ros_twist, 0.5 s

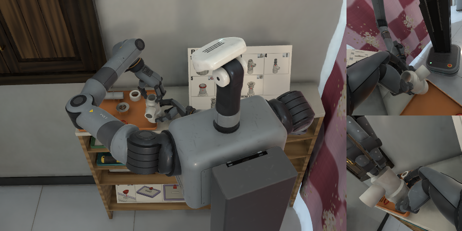R 548 73 60, 18 93 -30, 98 -19 0, 51, tips 16 12 124, 27 80 124, 6 79 125, -14 42 57. L 550 84 164, -1 2 -100, 65 76 1, 32, tips 21 -21 124, 26 -71 125, 6 -68 124, -14 -43 56. Base. Camera -551 308 1325, 63 -18 -75, -33 -94 -6

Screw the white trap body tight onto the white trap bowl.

right_twist: {linear: {x: 0.001, y: 0.000, z: -0.001}, angular: {x: 0.00, y: -0.01, z: -0.01}}
right_gripper: {position: 0.036}
right_thumb: {thumb_x: 0.003, thumb_y: 0.000, thumb_z: 0.000}
right_index: {index_x: 0.002, index_y: 0.002, index_z: 0.001}
right_middle: {middle_x: -0.002, middle_y: -0.002, middle_z: -0.001}
right_ring: {ring_x: 0.000, ring_y: 0.000, ring_z: 0.000}
left_twist: {linear: {x: 0.002, y: 0.001, z: 0.001}, angular: {x: -0.01, y: 0.00, z: -0.30}}
left_gripper: {position: 0.016}
left_thumb: {thumb_x: -0.005, thumb_y: -0.001, thumb_z: -0.003}
left_index: {index_x: 0.000, index_y: 0.000, index_z: 0.000}
left_middle: {middle_x: 0.000, middle_y: -0.003, middle_z: 0.001}
left_ring: {ring_x: 0.000, ring_y: 0.000, ring_z: 0.000}
cmd_vel: {linear: {x: 0.000, y: 0.000}, angular: {z: 0.000}}
